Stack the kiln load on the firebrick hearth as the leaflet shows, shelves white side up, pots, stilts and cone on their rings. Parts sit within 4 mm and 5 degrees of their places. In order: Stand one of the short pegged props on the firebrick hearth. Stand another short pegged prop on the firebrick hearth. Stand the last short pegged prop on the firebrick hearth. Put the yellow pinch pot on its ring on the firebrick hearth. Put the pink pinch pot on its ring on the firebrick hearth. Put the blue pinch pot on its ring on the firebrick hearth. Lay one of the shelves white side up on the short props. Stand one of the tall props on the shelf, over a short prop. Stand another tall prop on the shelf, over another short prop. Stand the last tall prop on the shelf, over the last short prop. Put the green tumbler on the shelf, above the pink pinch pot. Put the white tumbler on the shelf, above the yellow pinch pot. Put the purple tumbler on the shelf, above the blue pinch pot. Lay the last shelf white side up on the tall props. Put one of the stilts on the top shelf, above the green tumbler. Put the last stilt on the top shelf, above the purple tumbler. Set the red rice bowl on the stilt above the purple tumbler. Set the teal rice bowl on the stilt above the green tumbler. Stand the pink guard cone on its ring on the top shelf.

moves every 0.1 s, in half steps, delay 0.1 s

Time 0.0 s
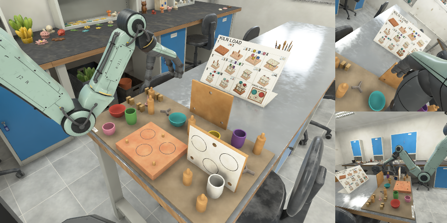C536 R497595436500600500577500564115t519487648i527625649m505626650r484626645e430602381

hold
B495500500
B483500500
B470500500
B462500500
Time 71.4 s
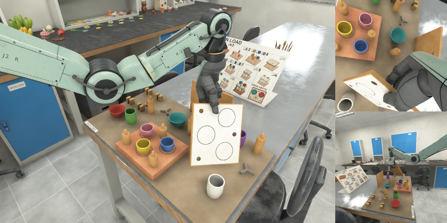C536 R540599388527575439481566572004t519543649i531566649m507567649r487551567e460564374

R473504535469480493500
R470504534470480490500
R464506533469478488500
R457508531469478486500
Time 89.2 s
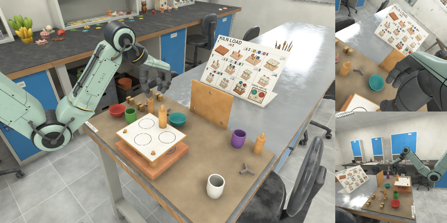C536 R490600421502600498576500565040t519527649i531586650m508586650r487548580e416602366

R492546592503522503500
R495550591502528501500
R491552590504530499500
R485554584504530499500
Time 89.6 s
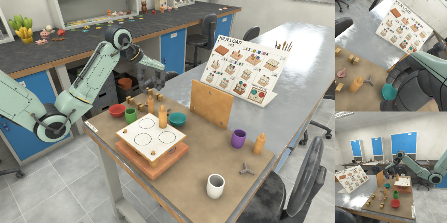C536 R486611444499600498586501551041t519527649i531586650m508586650r487548580e411600376

R485550571504526499500
R491544546503518497500
R495534524501510498500
R498520509502506499500
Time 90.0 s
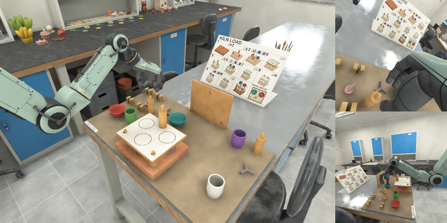C536 R483621457500600499593500536041t519527649i531586650m508586650r487548580e409599381

hold
hold
hold
R499512498
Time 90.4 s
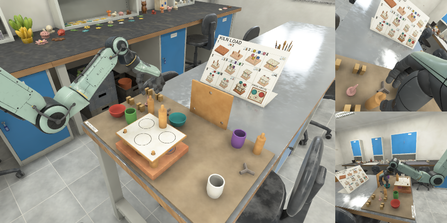C536 R483623458500600500594500534041t519527649i531586650m508586650r487548580e408599381

R499526498
R502536499
R502540499
R500544500
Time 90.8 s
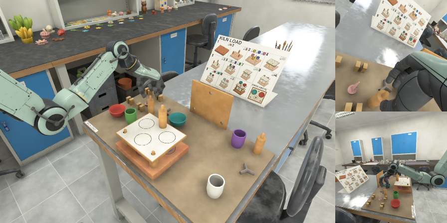C536 R483628458500600500594500534041t519527649i531586650m508586650r487548580e407600379

R500542500500500500500t500503500i500497500m500497500
R499536498t500506500i500494500m500494500
R499526498t500506500i500494500
R500514500t500506500i500494500m500494500
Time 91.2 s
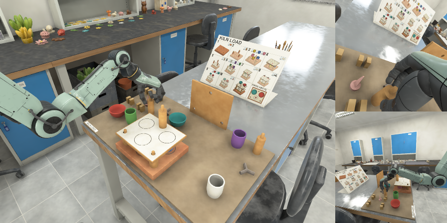C536 R483637458500600500594500534036t520529649i531583650m508584650r487548580e406601378

Rt500505500i500494500m500494500
R500500500t500500499i500494500m500494500
Rt500502499i500498499m500499499
Rt501507498i500498499m500498499r500500499
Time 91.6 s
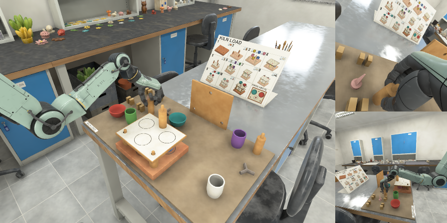C536 R483639458500600500594500534026t519532649i531577651m509577651r487548580e405602377

Rt501513497i499497498m500498498r500500497
Rt501514497i499495498m499496498r500500496
Rt501512497
R500496500i499494499m499495498r500500497
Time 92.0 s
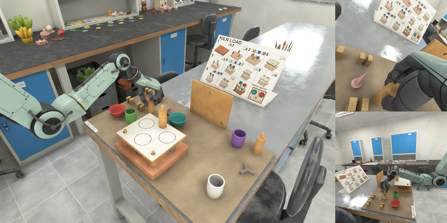C536 R483639458500600500594500534025t520534648i531578650m508578650r487548577e405602377

R500482500t501510498r500500497
R500462500r500500497
R500436494i499493498r500501497
R498418480500498500500r500501497
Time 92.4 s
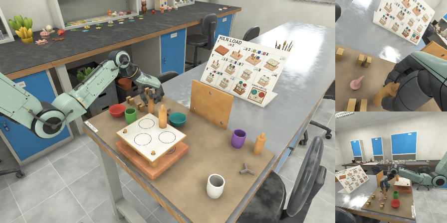C536 R483633458500600500594500534024t519534649i531578650m508577650r487548573e406601378

R495418454500496500500
R493432427502496499500r500501497
R492454409502496499500
R491468398
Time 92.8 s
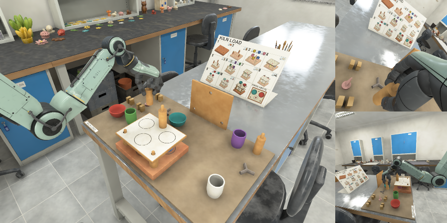C536 R482617446501600502593498536024t519534649i531577650m508577649r487550569e405603372

R493474398i499494499r500502499
R494474400
R496472401496502501500
R500468402494504502500
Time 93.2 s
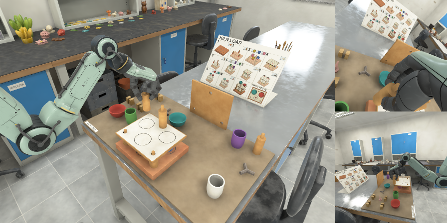C536 R480612427501600502593498537024t519534649i531577650m508577649r487552568e402606364

R508468400494504502500
R514472400494504502500
R519482401
R523490400498502501500
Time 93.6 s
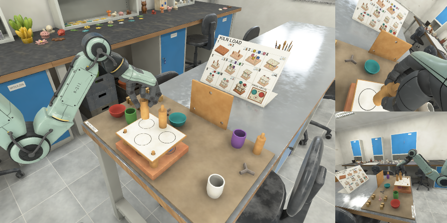C536 R482604402501600499594499534024t519534649i531577650m508577649r487552568e402607356

R526496397
R527502398499502502500
R526516409501500502500
R525528422
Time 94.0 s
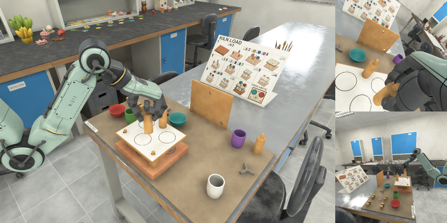C536 R488604380500600500594500534024t519534649i531577650m508577649r487552568e402608349

R516532449
R506530477
R500520494
hold
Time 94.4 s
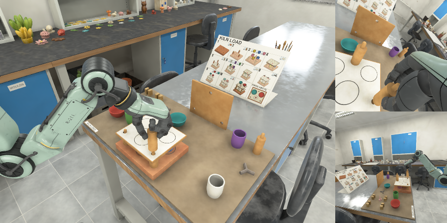C536 R491611371500600500594500534024t519534649i531577650m508577649r487552568e399609347

hold
Rt500511497m501496499
hold
R500502500502500499500
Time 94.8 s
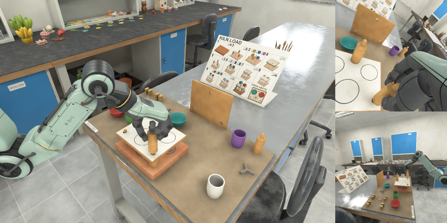C536 R491612370500600500594500534024t519534649i531577650m508577650r487552568e398609346

R498504501506500500500
R498506499506500500500
R499508498504500499500
R500512500
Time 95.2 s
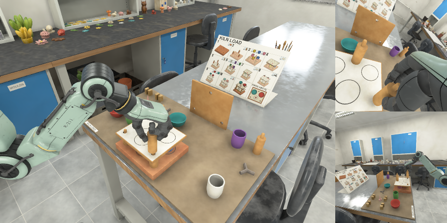C536 R491613370500600503594499534024t518534648i531577650m509577650r487552568e396609346

R500516500502500499500t502510498i499493498
R500516500
R500514500
R500508500
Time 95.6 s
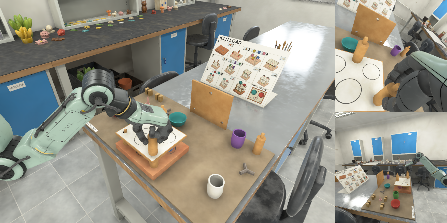C536 R491616370500600504594498534024t519534649i531577650m509577650r487552568e394610345

hold
hold
Rt502508498i499495498m500497499
Rt501503500i500498500m500499500
Rt500499500i500501500m500501500
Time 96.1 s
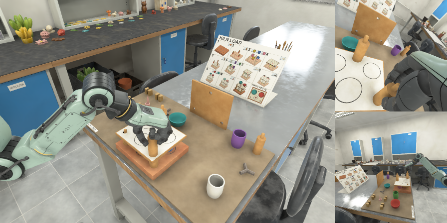C536 R491617371501600504594498534025t519534649i531577650m509577650r487552568e394610345

hold
Rt500499500i500501500m500501500
Ri500501500m500501500
Rt500497500i500503500m500504500
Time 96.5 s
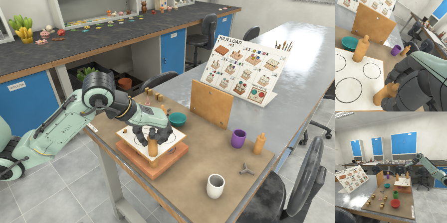C536 R491617371501600504594498534028t519532649i531579651m509578650r487552568e394610345

Rt500494500i499508500m500507500r500498503
Rt500495500i500506500r500499506
Rt500498500m500503500r500499506
Rr500499507
